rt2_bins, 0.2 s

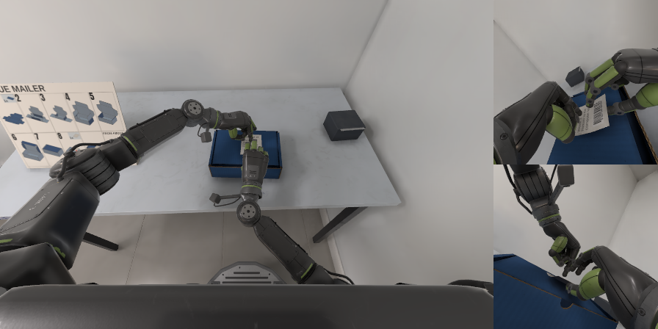R 505 -14 912, 89 -8 -45, 45 -8 89, 24, tips 16 27 125, 24 66 126, 6 65 125, -10 40 66, -22 39 59. L 562 -11 909, 2 -43 -90, -28 87 -41, 0, tips 21 -44 80, 17 -47 124, 6 -43 75, -10 -40 66, -23 -38 60. Base. Head 0 55. Camera 95 1 1419, 57 0 -82, 0 -100 0

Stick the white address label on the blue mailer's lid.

0 128 128 128 128 128 128 195 127 129 127 128 128 128 128 128 128 128 128 128 128 128 128 126 128 128 128 128 125 255 128 128 128 128 128 128 128 128 128 128 128 128 128 128 128 128 128 128 128 128
